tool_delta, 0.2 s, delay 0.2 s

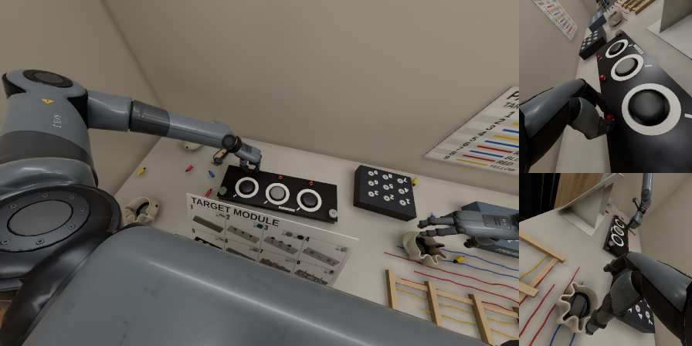R 549 531 118, 0 100 0, -93 0 37, 96, tips 17 -13 122, 29 102 125, 6 107 125, -13 40 67. L -32 605 405, 0 100 0, -100 0 2, 1, tips 18 -33 123, 24 -55 125, 6 -45 63, -14 -43 56. Base. Head 17 57. Camera 665, 0 84 54, 100 0 0

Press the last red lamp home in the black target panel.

R499500500t500500500i501504498m500500500r500500500 L500499497500500500499t504482494i499516492m500500500r500500500 B500500500
